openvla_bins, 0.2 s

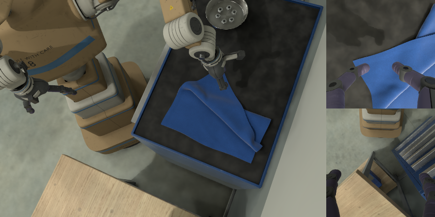R -352 -23 930, 15 27 95, 92 -39 -3, 126, tips 0 -74 146, 0 74 147. L 196 -103 945, 41 27 87, 6 95 -32, 37, tips 0 27 146, 0 -26 146. Camera 1947, -15 -27 -95

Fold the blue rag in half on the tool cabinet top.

128 128 128 128 128 128 255 128 128 128 128 128 128 120 110 144 129 109 115 75 128 128 128 128 128 128
